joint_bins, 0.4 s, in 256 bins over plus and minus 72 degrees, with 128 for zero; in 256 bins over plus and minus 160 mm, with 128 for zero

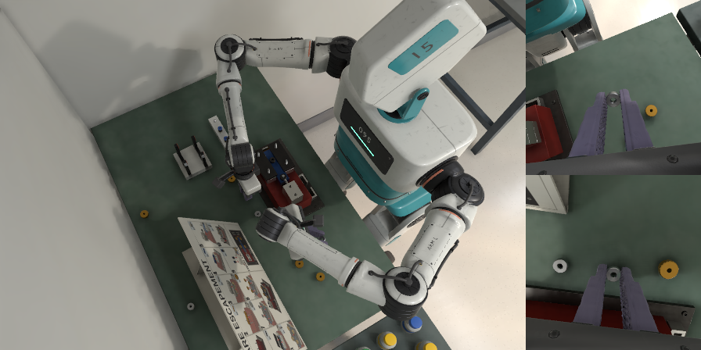R joints 91 37 -102 107 87 -79 72, 428 -140 846, 0 0 -100, -2 -100 0, 19. L joints 106 25 -104 93 -52 103 50, 341 132 980, -51 15 -85, 28 96 0, 18. Torso joints 339. Base. Camera 633 356 2118, -20 -37 -91, -87 50 -1

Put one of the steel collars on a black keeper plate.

139 129 134 129 140 119 127 0 129 128 128 128 129 129 128 0 125 128 128 128
